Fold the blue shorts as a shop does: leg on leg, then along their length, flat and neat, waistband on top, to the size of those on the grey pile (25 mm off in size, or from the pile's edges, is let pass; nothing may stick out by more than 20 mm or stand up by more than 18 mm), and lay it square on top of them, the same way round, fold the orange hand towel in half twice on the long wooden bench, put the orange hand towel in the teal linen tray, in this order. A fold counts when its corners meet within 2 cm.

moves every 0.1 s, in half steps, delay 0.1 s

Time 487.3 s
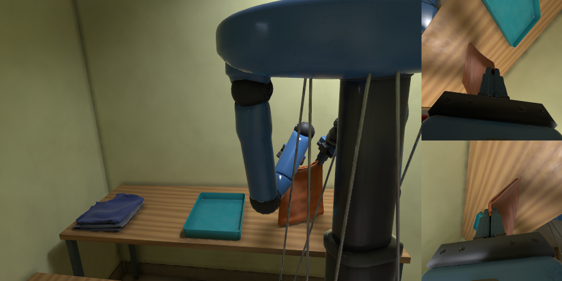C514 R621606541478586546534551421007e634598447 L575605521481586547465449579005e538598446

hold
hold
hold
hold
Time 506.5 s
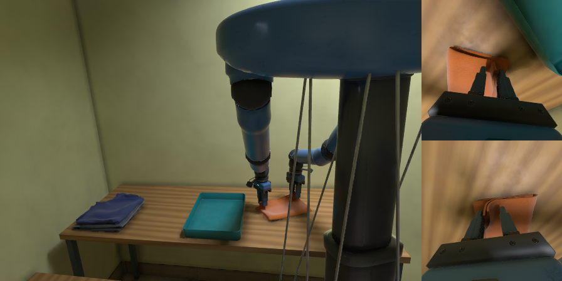C514 R606669582498600499540500408043e623580510 L559669566502600500460501592034e542575496

L500500500500500500530
hold
L500498500
hold
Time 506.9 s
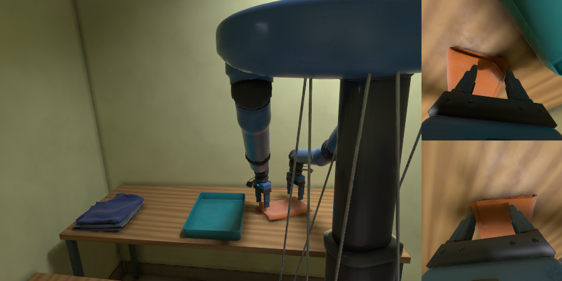C514 R606669582498600499540500408075e623580510 L558669566502600500460501592062e542575497

hold
hold
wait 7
R500498500500504500485 L501498498500498500495
R500498500498508499500 L501498498501492498500
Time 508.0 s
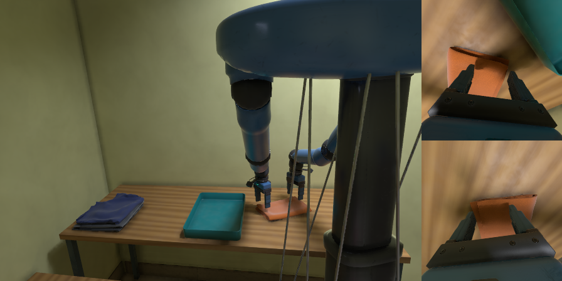C514 R606669582498600499540500408075e623580510 L559669566502600500460501592075e542575496

R500494500497516500500 L501496498500484497500
R500492500496524502500 L501492498498478496505
R500490500496530502500 L501488498498474496500
R499490502496532502500 L501488498498468496500
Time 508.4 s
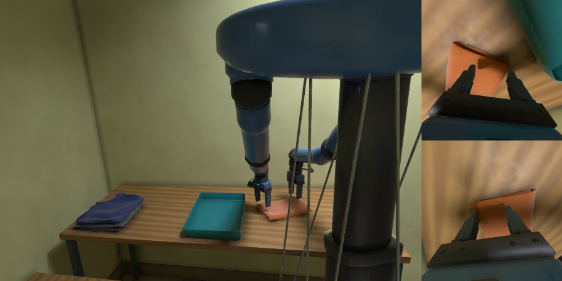C514 R606668582497600497526498404060e623579511 L559668566504600500448502585070e541576495

R498490499496534502500 L500488500498466496500
R498488499494534501500 L498488499498468496500
R500488500493534502500 L500488497498468496500
R499488502495536503500 L500490497498468496500
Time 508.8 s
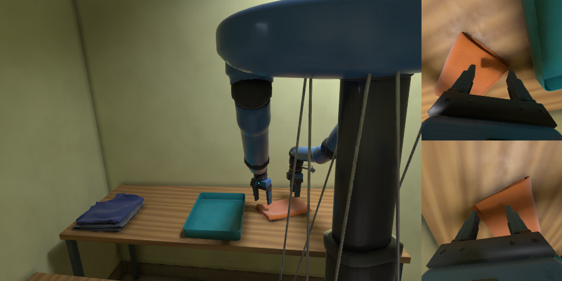C514 R606666582496600495504495400060e623579512 L559665566507600500431505572070e540578493

R499488502496536502500 L500490500498468496500
R499488502496534502500 L501488498498468496500
R499486502496534502500 L501486498498468496500
R499486502496534502500 L500488500498468496500
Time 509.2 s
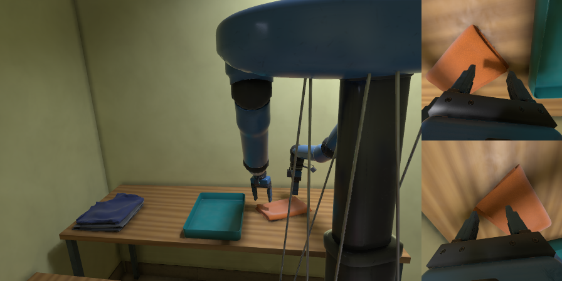C514 R606663583492599493474491404060e624578512 L559663566510599500414509550070e539580491

R499488502495534503500 L500490500498466496500
R499490502493534502500 L500490497498466496500
R499490502494534501500 L500488497498468496500
R500488500496534502500 L500488500498468496500
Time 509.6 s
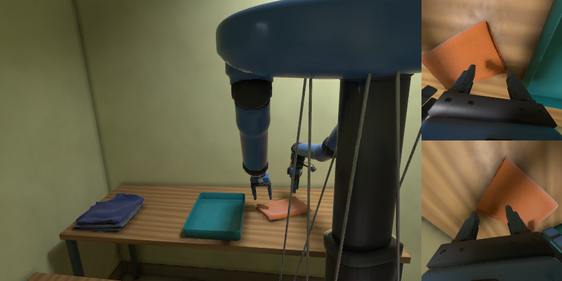C514 R606661583488599492452487413060e625578513 L559660565513599502405512529070e538582488

R500488500496534502500 L501488498498468496500
R500488500496534502500 L500488497500468497500
R499488502495534503500 L500488500500468497500
R499490502493534502500 L500488500498468496500
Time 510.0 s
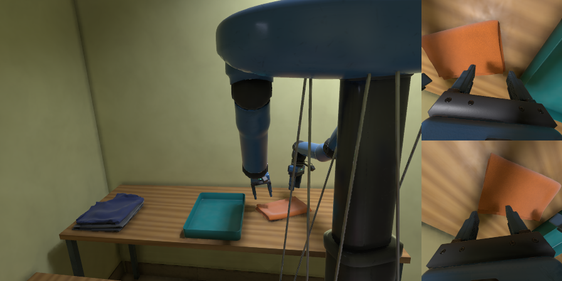C514 R605658583484598492429483431060e626579512 L559658565515599505401515501070e537584486

R499490504494534501500 L500490500498468496500
R499490502496534502500 L500490500498468496500
R497490500496532502500 L502490501498470496500
R498490499496526502500 L502490501498476496500
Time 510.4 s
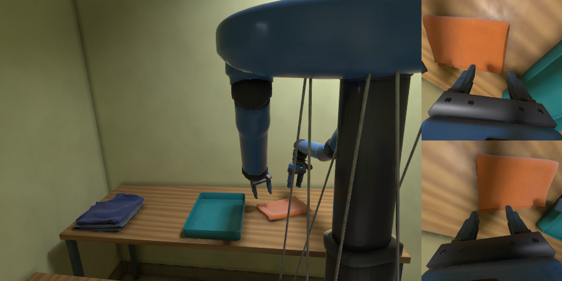C514 R605656584481598493414480453060e627579511 L559655565516598507404518477070e536585484

R500492500497518500500 L500494500500484497500
R500496500499512502500 L500496500501490498500
L500498500500494500500
hold
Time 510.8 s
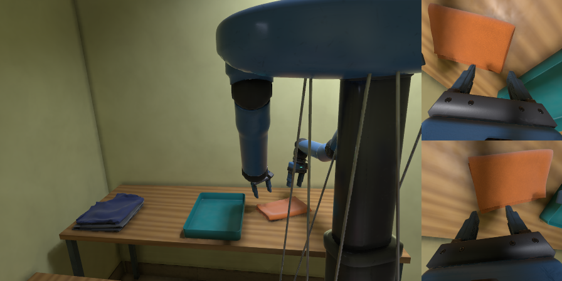C514 R605654584479598493409478465060e627580510 L559654566517598509408519466070e536586482

hold
hold
R500502500 L501504498
R500516500e500518500 L501516498e500518500
R500534500e500536500 L500532500e500536500
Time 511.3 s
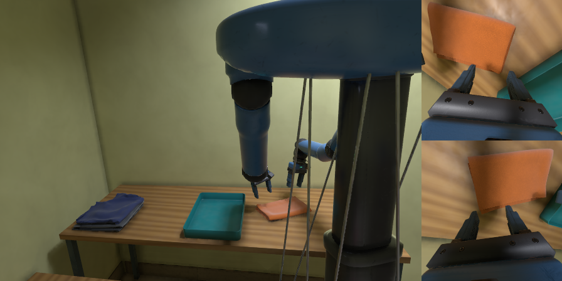C514 R605655584479598493409478465060e627580510 L559654566517598509408519465070e536586483

R500546500e500544500 L500546500e500544500
R500548500e500540503 L499550502e500540503
R500546500e499538502 L500546500e500538503
R500536500e500538500 L500536500e500540500
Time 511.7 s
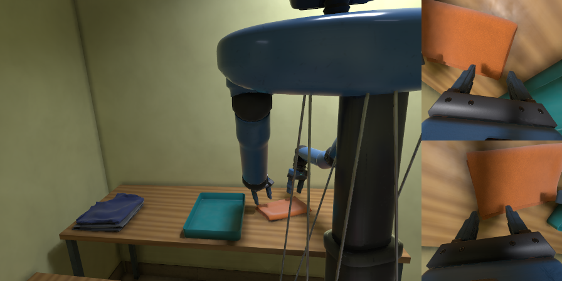C514 R605665584479598493409478465060e627588510 L559665566517598508408519465070e536594483

R500520500e500538497 L501520498e500536497
hold
hold
hold
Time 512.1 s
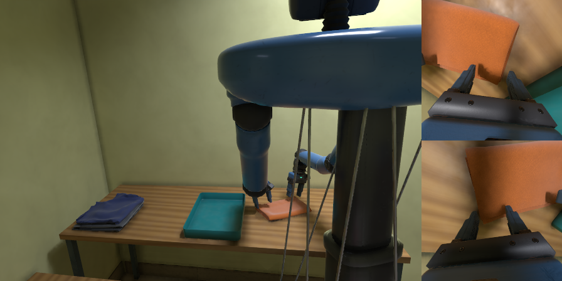C514 R605669584479598493409478464060e627595510 L559669566517598509408519465070e536601482

hold
hold
R502500497 L501500498
R506500492 L505500494500502500500 B503500502
R511500486500502500500 L509500489 B506500504
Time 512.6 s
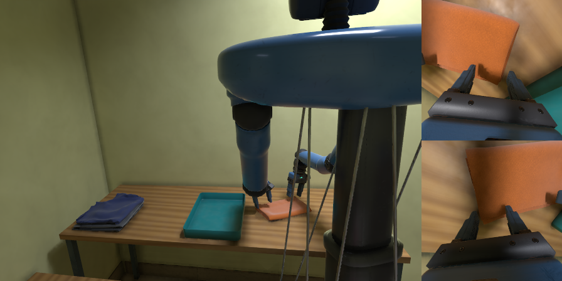C514 R605669584479598493409478464060e627595510 L560669565517598509408519466070e536601482

R514500483 L513500487500502500500 B508500506
R517502478498504499500 L517502485500502500500 B510499507
R521500473 L519502479500504500500 B513499508
R525500471500504500500 L521500476500504500500 B514499510
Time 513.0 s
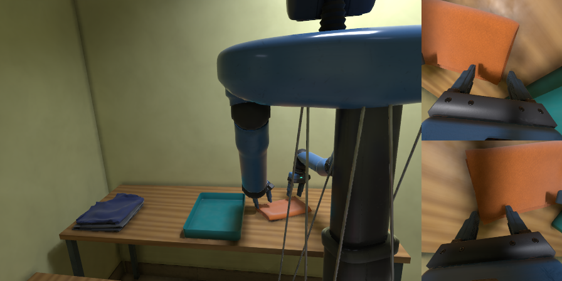C514 R605669584479598493409478465060e627599509 L560669565517598509408519466070e535602482

R526502470500504500500 L523500474500504500500 B514500510
R523500467500504500500 L524500473500504500500 B514500510
R523500467500504500500 L523498474500504500500 B514500510
R522500472 L519500476498504499500 B513499510
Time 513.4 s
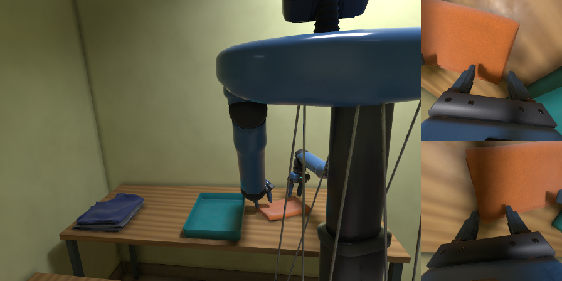C514 R605669584479598494409478465060e626604508 L560669565517598509408519466070e534605482

R521500476500502500500 L518500481498504499500 B512499508
R516500480500502500500 L515500484 B510499507
R514500483500502500500 L513500487500502500500 B507500505
R509498489500502500500 L507500491 B504500503
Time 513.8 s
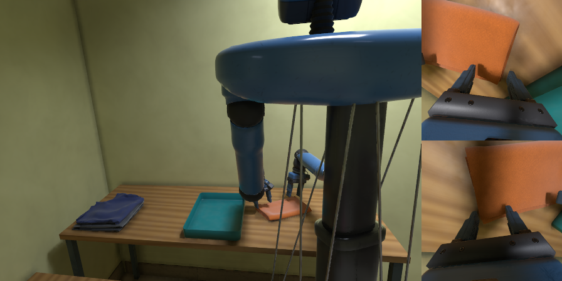C514 R605669584479598493409478464060e626607509 L559669566517598508408519465070e533606483

hold
hold
hold
hold
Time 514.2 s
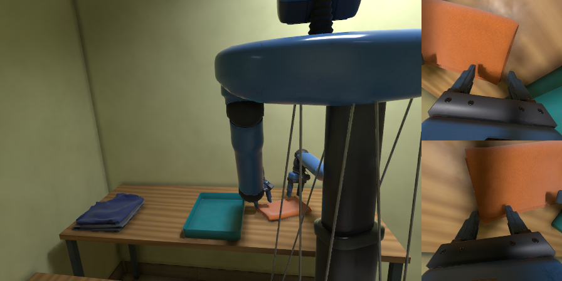C514 R605669584479598493409478465060e626607508 L559669565517598508408519466070e532606483

hold
R500500500500496500470 L500500500
R500500500500492500500
R500500500500484500500
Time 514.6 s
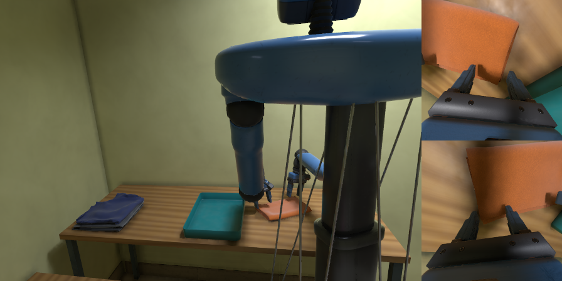C514 R605669584479598493410478463060e626607508 L559669566517598508408519466070e532606483

R498500499500476500500
R497502500497472500500
R499502502497468500500
R499502502498466499500
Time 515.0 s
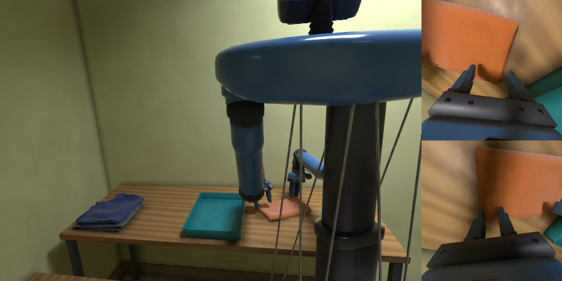C514 R605670584481597489417478449030e625606511 L559669565517598508408519466070e532606483

R499502502500466500500
R499500502499466502500
R500502500497466500500
R499502502498466499500
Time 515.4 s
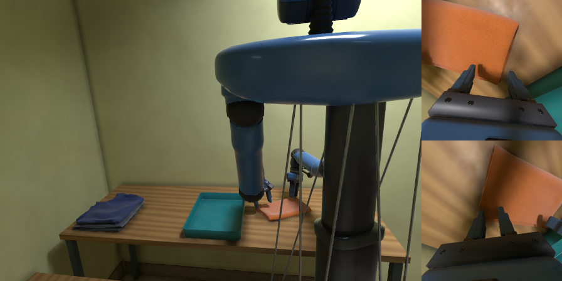C514 R604670584484597483435477428030e624604515 L559669565517598508408519466070e532606483

R498502503500466500500
R500502503499468502500
R500500503497468500500
R500500503498466499500
